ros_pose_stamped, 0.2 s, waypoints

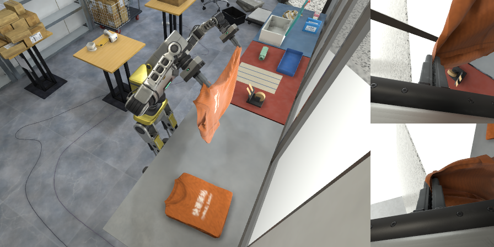R 427 -190 693, 85 -15 -51, -53 -19 -83, 3. L 428 349 565, 81 -21 -55, -58 -15 -80, 3. Base. Camera 653 -903 1391, -25 55 -80, 90 43 1
right_pose: {position: {x: 0.4268, y: -0.1902, z: 0.6933}, orientation: {x: -0.645, y: 0.581, z: -0.422, w: 0.260}}
right_gripper: {position: 0.0033}
left_pose: {position: {x: 0.4285, y: 0.3491, z: 0.5646}, orientation: {x: -0.635, y: 0.610, z: -0.413, w: 0.233}}
left_gripper: {position: 0.0026}
base: {forward: 0.0000, left: 0.0000, turn_left: 0.000}

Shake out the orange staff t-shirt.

right_pose: {position: {x: 0.4226, y: -0.1975, z: 0.6874}, orientation: {x: -0.636, y: 0.592, z: -0.403, w: 0.287}}
right_gripper: {position: 0.0049}
left_pose: {position: {x: 0.4244, y: 0.3534, z: 0.5954}, orientation: {x: -0.627, y: 0.614, z: -0.395, w: 0.271}}
left_gripper: {position: 0.0000}
base: {forward: -0.0001, left: 0.0000, turn_left: 0.000}
